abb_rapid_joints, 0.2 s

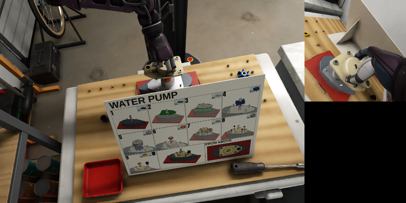R joints 114 67 -118 133 57 -65 73, 446 -208 179, 0 0 -100, 100 3 0, 54, tips 12 6 104, 20 72 105, 5 72 105, -8 36 47, -18 35 43. Torso joints 694. Base. Camera 846 -350 737, -46 8 -88, 37 92 -11
MoveAbsJ [114.5,67.1,-118.1,132.5,57.4,-64.9,72.6], vmax, fine, tool0;
g_MoveTo 53.6;
Set_thumb [12.3,5.7,104.5];
Set_index [20.3,71.5,105.3];
Set_middle [5.0,72.1,105.5];
Set_ring [-8.5,35.8,46.9];
Set_little [-18.2,34.8,42.8];
Set_torso [693.6];
Set_base [0.0,0.0,0.0];

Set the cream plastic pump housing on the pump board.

MoveAbsJ [119.0,70.3,-119.0,132.2,61.8,-65.1,67.5], vmax, fine, tool0;
g_MoveTo 37.4;
Set_thumb [15.3,45.7,94.5];
Set_index [18.3,52.5,102.3];
Set_middle [5.0,51.1,100.5];
Set_ring [-9.0,35.2,47.2];
Set_little [-18.2,34.8,43.8];
Set_torso [691.8];
